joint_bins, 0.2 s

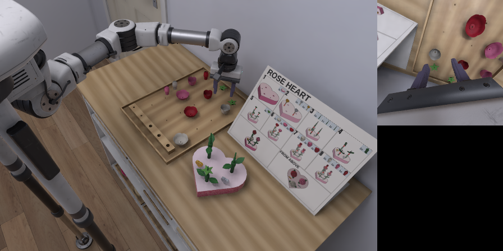R joints -7 88 89 76 92 91 94, 758 -318 116, -1 0 -100, -28 96 0, 54. Torso joints 690. Base. Camera 3 -637 858, 55 35 -76, 54 -84 0

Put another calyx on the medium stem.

144 123 132 87 130 122 145 125 128 128 128 128
